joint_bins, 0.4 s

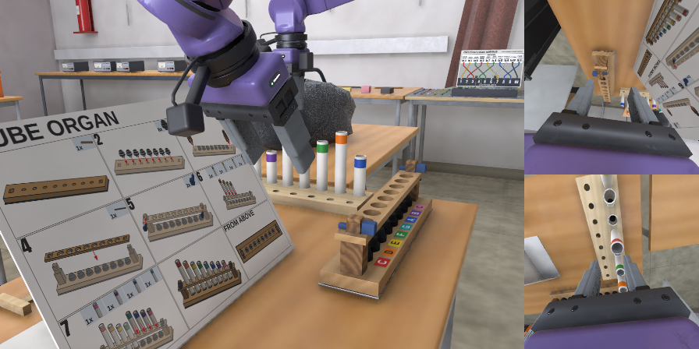R joints 102 35 60 68 83 87 -2, 618 -267 210, -1 0 -100, 7 -100 0, 42. L joints 111 76 53 126 -48 -62 -46, 380 180 216, -7 -57 -82, 99 -11 0, 62. Torso joints 815. Base. Camera 117 603 330, 54 -80 -27, -83 -55 -2

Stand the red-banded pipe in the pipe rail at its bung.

121 124 129 118 130 124 124 114 128 128 128 128 128 128 128 167 128 128 128 128
